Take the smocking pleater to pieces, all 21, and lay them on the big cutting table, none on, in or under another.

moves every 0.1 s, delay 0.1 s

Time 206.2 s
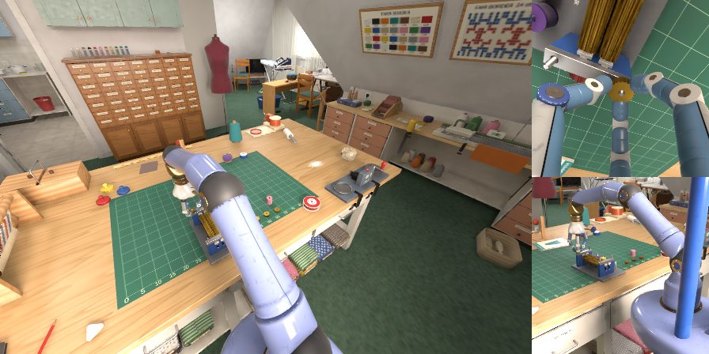C537 R424646388502600500424501435020t500482646i517509646m485508646e478571328

R501499498499452500500
R501499498499452500500
R502499498500451500500
R502499498500451500500
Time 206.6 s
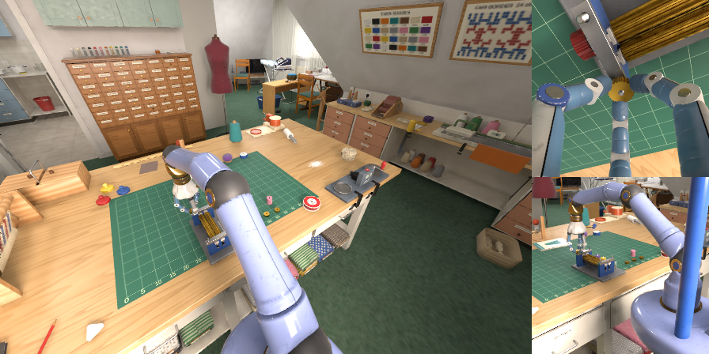C537 R425646388501600500485501401020t500482646i517509646m485508646e481571331

R502499499500452500500t500512495i485488491m518496491
R502499499500458500500
R502499499500463500500
R502499500500471500500
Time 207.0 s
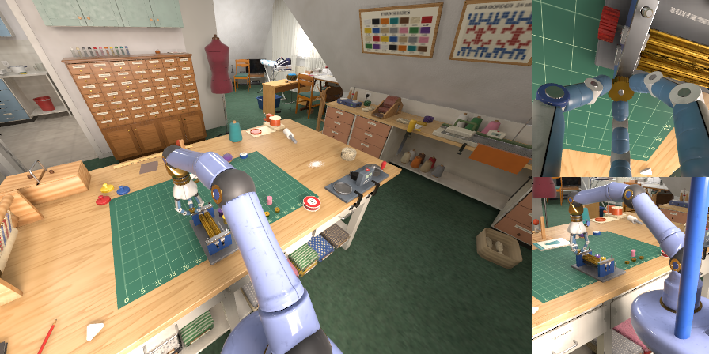C537 R426646388501600501547501412020t500482646i517509646m486508646e483572333

R502499500500479500500
R502499500500490499500
R502499500500497499500i484489490m517495491
hold
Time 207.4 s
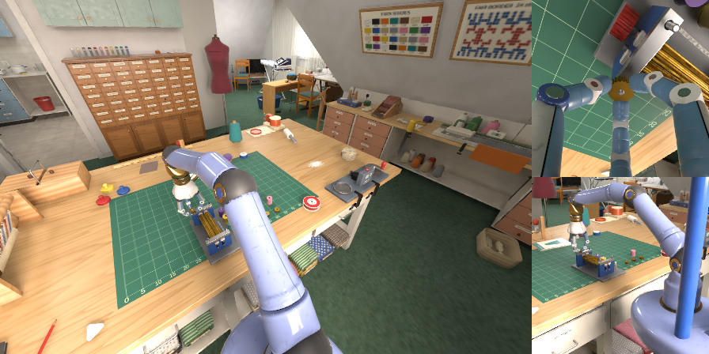C537 R426646388501600502564501423020t500482646i517509646m486508646e483573333

hold
Rt500506497i491495496m509497496
R502500501t500501500i500500501m501500500
Rt500499500i501500500m499501500
Rt500498500i502500500m499501500
Rt500498499i502501499m499501499
R501500500t500498499i503501499m499501499
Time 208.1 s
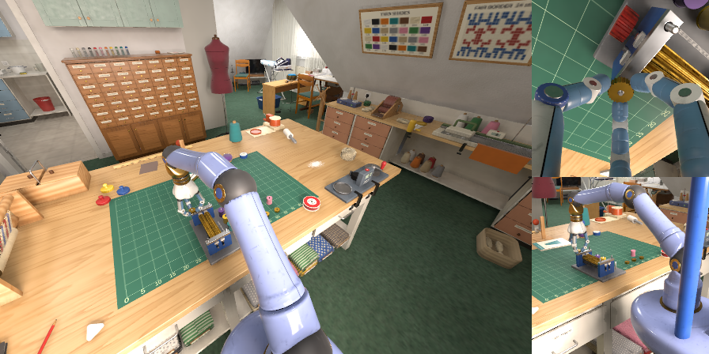C537 R426646389501600502564501423024t500479647i518509647m483509647e483573334

Rt500494500i504503500m495504499
Rt500495500m494504499
Rm495504500
Rt500499500m498501500
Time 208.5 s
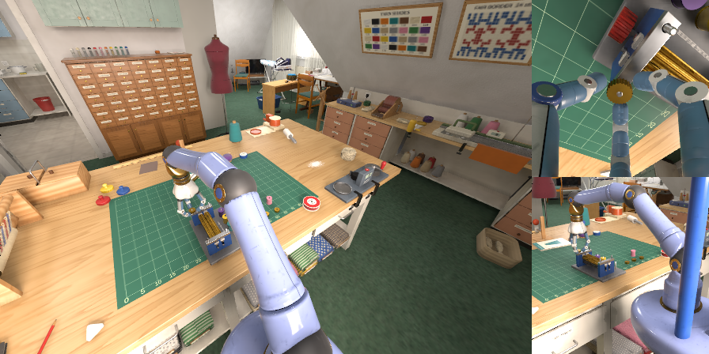C537 R426646389501600502563501423034t500474646i522512646m478513646e483573333

hold
hold
R500499500500504500500
R500499500500511500500
R500500500500521500500
